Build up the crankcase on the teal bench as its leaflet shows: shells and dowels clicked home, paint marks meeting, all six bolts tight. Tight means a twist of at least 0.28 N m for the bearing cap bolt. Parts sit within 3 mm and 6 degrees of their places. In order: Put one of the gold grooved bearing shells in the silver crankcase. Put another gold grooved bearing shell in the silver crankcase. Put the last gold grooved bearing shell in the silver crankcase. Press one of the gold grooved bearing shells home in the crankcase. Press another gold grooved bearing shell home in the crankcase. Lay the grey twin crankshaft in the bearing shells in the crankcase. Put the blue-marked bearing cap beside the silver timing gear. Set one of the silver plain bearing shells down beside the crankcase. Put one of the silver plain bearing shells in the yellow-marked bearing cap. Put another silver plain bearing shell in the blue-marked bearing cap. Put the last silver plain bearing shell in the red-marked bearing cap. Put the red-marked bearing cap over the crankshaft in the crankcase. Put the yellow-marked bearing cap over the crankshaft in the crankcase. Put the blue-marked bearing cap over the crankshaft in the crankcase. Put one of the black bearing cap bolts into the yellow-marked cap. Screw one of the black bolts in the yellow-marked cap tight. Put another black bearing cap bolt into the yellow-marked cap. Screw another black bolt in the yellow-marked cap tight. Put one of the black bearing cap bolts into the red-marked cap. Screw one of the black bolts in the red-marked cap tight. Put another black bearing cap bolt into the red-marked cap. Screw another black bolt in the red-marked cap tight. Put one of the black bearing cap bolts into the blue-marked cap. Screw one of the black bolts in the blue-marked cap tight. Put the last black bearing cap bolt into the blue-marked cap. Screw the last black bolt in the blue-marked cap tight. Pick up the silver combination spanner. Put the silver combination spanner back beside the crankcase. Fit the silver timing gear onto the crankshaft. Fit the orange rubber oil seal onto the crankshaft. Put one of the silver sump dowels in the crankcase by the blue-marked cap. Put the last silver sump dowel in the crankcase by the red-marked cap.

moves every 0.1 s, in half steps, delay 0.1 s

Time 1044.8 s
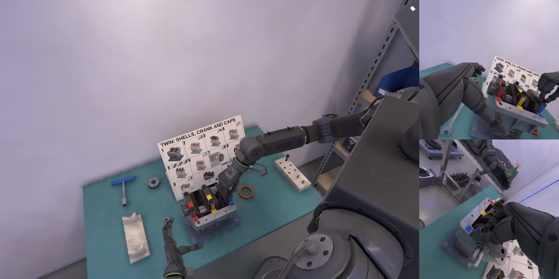C546 R505687362500600500415500447007t515525605i513553606m506538558r491535552l482534547e596643396 L468687324550535579578520441081t512525595i518396595m503396596r490396593l476399575e472619234

Rt490501500i509498500
Rt489504500i510495500
Rt493506500i506494500
Rt500508500i500493499
Rt506510499i496490498
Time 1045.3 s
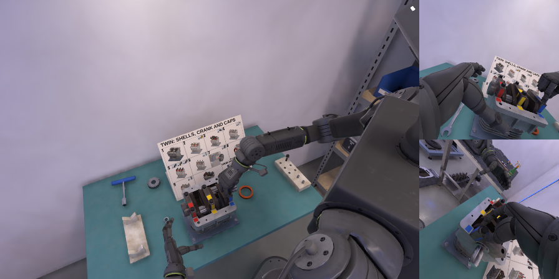C546 R506687362500600500415500447002t502528605i524549606m506538558r491535552l482534547e596643396 L468687324550535579578520441081t512525595i518396595m503396596r490396593l476399575e472618234

Rt509510498i495489497
Rt509506499i496492497
Ri495492497
Rt508506499
Rt508507498
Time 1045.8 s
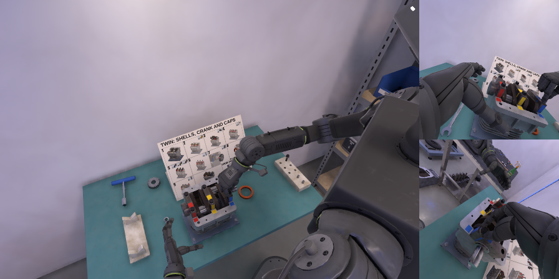C546 R505687362500600500415500447000t507531605i520548606m506538558r491535552l482534547e596643396 L468687324550535579578520441081t512525595i518396595m503396596r490396593l476399575e472619234

Rt508508497i496491496
Rt508509497
Rt508509497i496490496
hold
Rt506511496
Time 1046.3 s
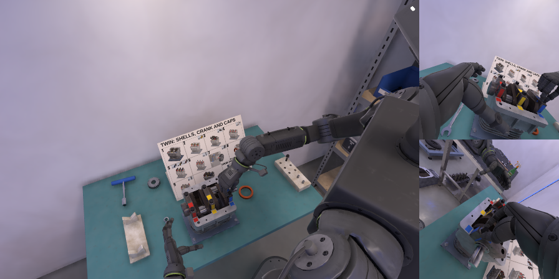C546 R505687362500600500415500447003t511528605i514550606m506538558r491535552l482534547e596643396 L468687324550535579578520441081t512525595i518396595m503396596r490396593l476399575e472619234

Rt502499500i500501500
Rt502496500i500504500
Rt501496500
Rt497497499i503502499
Rt491500500i507500500
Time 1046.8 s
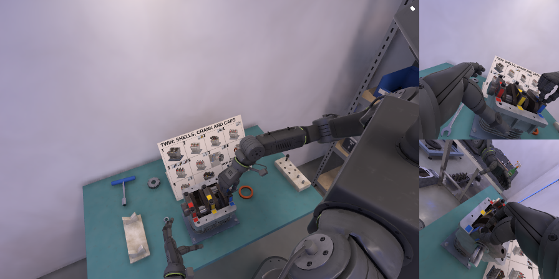C546 R506687362500600500415500447008t514525605i513553606m506538558r491535552l482534547e596643396 L468687324550535579578520441081t512525595i518396595m503396596r490396593l476399575e472618234

R502500500t489503500i510497500
Rt490505500i508495500
Rt497507499i503493499
Rt504509499i497491498
Rt509511498i495489497
